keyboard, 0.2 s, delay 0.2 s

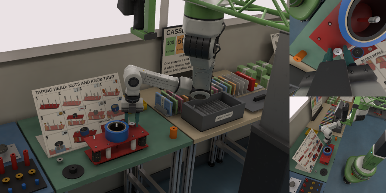R -30 829 1346, 0 100 -1, -100 0 -5, 36. Base. Camera 931, 2 46 89, 100 -4 0

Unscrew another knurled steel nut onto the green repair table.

> x36
